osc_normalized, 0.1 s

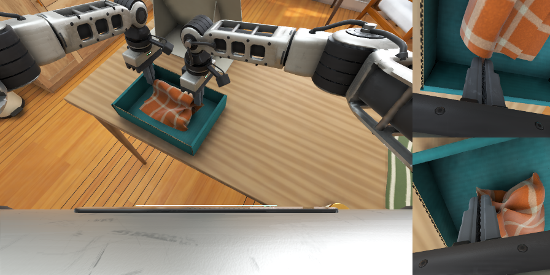R 470 25 63, -7 3 -100, -87 49 7, 2. L 559 189 63, -6 3 -100, -87 49 7, 2. Base. Head 0 63. Camera 103 0 521, 45 0 -89, 0 -100 0

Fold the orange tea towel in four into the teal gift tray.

[0.024, -0.014, -0.036, 0.000, 0.000, 0.000, 0.93, 0.028, -0.014, -0.036, 0.000, 0.000, 0.000, 1.00, 0.000, 0.000, 0.000, 0.000, 0.000]
